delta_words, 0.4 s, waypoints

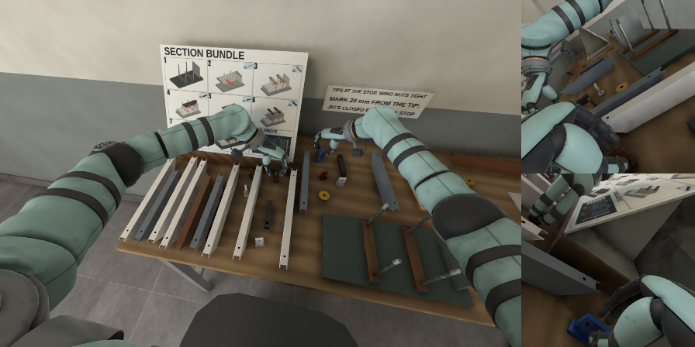R 198 506 494, -9 99 8, -78 -12 62, 17, tips 12 25 104, 18 54 105, 4 55 105. L 38 505 399, 8 97 -21, -100 8 -1, 17, tips 13 -25 105, 18 -54 106, 4 -53 105. Base. Head 12 46. Camera 545, -2 79 62, 100 2 0

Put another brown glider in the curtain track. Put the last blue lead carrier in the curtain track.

R down 7 tipleft 1 open 1t500501500i500499500m500499500 L down 8 tipaway 1 open 1t500500500m500499500 B500501500 E501500
